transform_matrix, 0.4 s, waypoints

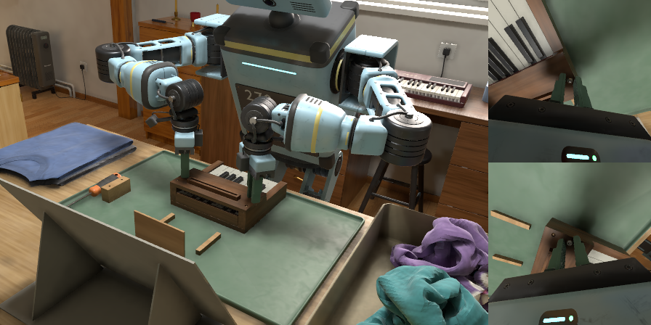R 430 -81 89, -1 0 -100, -79 -61 1, 17. L 429 129 89, 0 0 -100, 60 80 0, 17. Base. Camera 1267 585 649, -77 -45 -44, -53 85 5
right matrix: 0.609 -0.793 -0.008 0.430 -0.793 -0.609 -0.002 -0.081 -0.003 0.007 -1.000 0.089; gripper: 0.017
left matrix: -0.797 0.604 0.002 0.429 0.604 0.797 -0.002 0.129 -0.003 0.000 -1.000 0.089; gripper: 0.017
base: 0.000 0.000 0.000

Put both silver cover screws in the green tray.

right matrix: 0.611 -0.792 -0.008 0.430 -0.792 -0.611 -0.002 -0.081 -0.003 0.008 -1.000 0.089; gripper: 0.000
left matrix: -0.802 0.597 -0.003 0.430 0.597 0.802 0.000 0.129 0.002 -0.002 -1.000 0.089; gripper: 0.000
